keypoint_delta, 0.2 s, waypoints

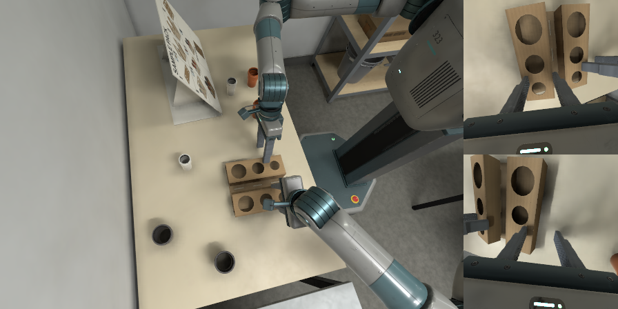R 157 742 329, 6 95 -32, -18 32 93, 63. L 190 725 168, -6 95 31, -18 -32 93, 54. Camera 779, 6 92 39, 100 -6 0

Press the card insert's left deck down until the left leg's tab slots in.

R501505499498504507500499499 L499511504502503493500499501
